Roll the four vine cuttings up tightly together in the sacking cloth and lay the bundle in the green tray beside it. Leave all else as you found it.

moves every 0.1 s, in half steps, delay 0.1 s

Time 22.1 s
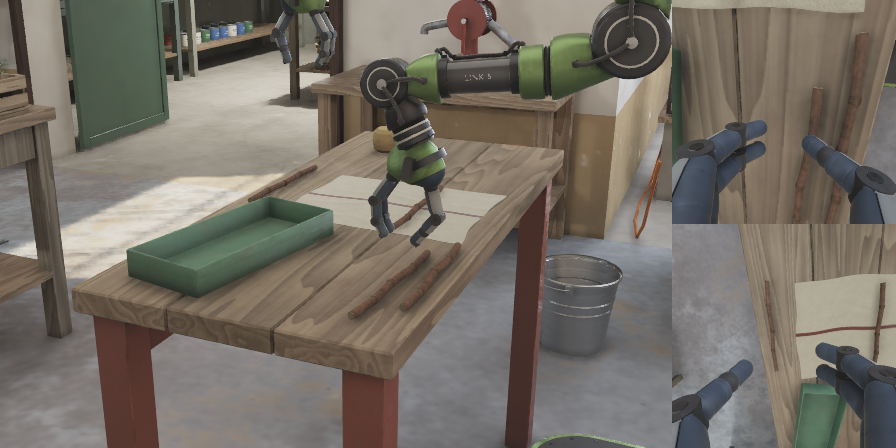C519 R485568684500600500590500457060t500461646i512538647m488538647e586519663 L527621566484598509588519456034t500526645i512475647m488475647e603544552

L480512412492502488500
L483518431491500485500
L486522448489500484500
L491518470
hold
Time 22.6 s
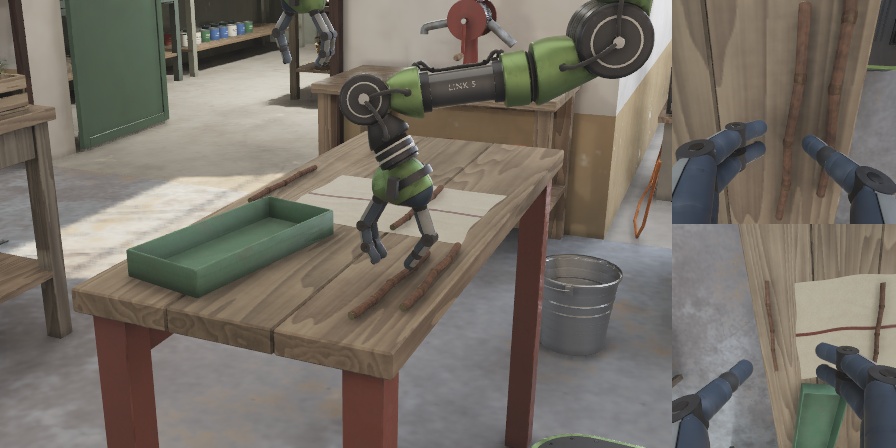C519 R485568684500600500590500457060t500461646i512538647m488538647e586519663 L523625551493600504589508454034t500526645i512475647m488475647e594543553

hold
hold
hold
hold
hold
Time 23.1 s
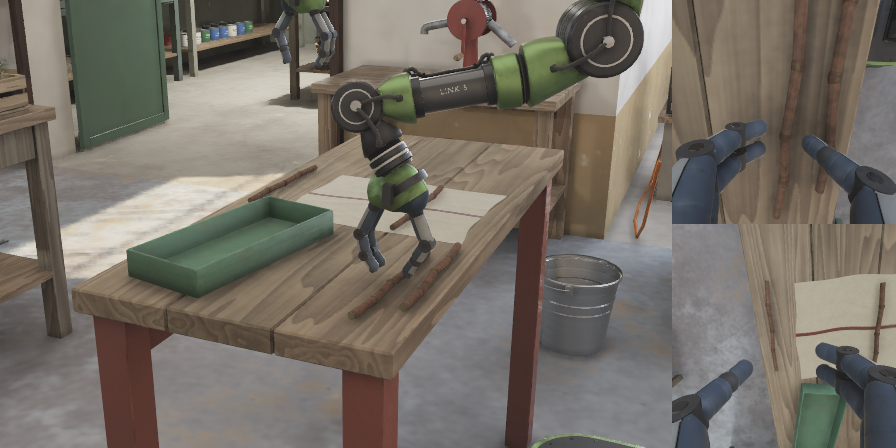C519 R485568684500600500590500457060t500461646i512538647m488538647e586519663 L523626549495600503589506454034t500526645i512475647m488475647e593543553

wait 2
L501506503499500497500
L502516505
L500522504497502497500
L501524503i500501500m500501500
L502518501t500496499i500503499m500503499
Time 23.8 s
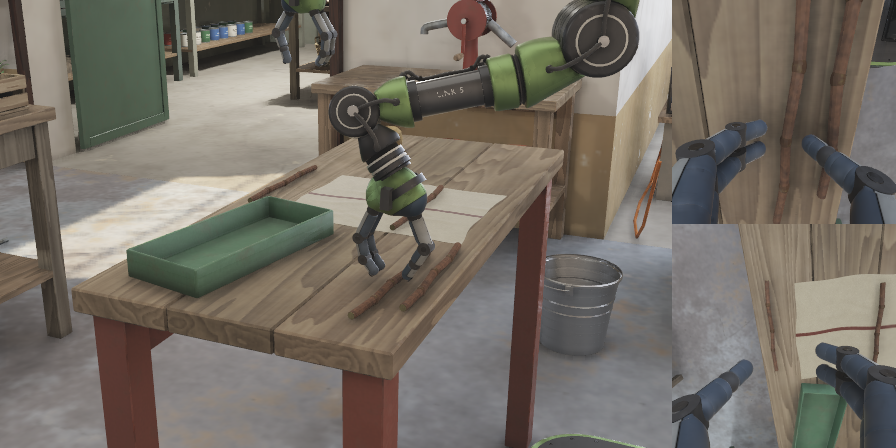C519 R485568684500600500590500457060t500461646i512538647m488538647e586519663 L523629550497600502589504454034t500526645i512475647m488475647e590543553

L502512501t500498500i500502500m500502500
Lt500496499i500503499m500503499
L502502501500500500500t500501500i500499500m500499500
Lt500501500i500499500m500499500
Lt500498501i500503501m500503501
